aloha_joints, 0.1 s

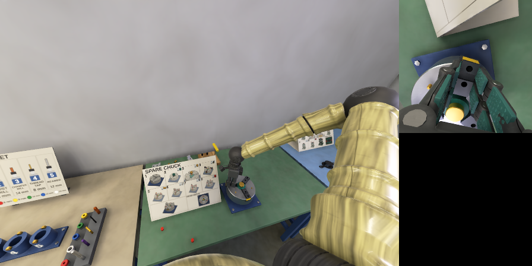R joints 134 61 11 125 85 48 0, 526 -421 112, 0 0 -100, 78 -63 0, 26. Torso joints 787. Base. Camera 132 -36 834, 76 -33 -57, -40 -92 0
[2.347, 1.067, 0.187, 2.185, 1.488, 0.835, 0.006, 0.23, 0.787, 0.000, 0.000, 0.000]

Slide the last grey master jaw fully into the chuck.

[2.360, 1.077, 0.174, 2.188, 1.486, 0.839, -0.003, 0.00, 0.787, 0.000, 0.000, 0.000]
